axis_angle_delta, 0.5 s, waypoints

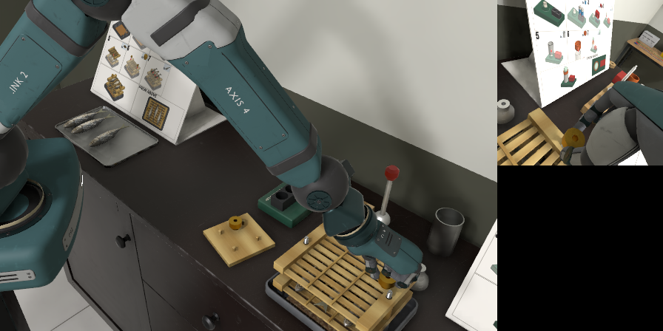R 642 -141 989, 13 22 -97, 81 -58 -2, 12, tips 15 27 124, 15 65 125, 7 45 63. Base. Camera 343 -625 1597, 12 79 -60, 99 -15 1

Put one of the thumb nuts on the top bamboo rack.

position: 0.5 -0.5 -0.6; rotation: 0.06 -0.98 0.17 0.3; gripper: 0.0; thumb: 0.0 1.0 -0.3; index: 0.1 -0.9 -0.3; middle: 0.0 0.0 0.0
base: 0.0 0.0 0.1
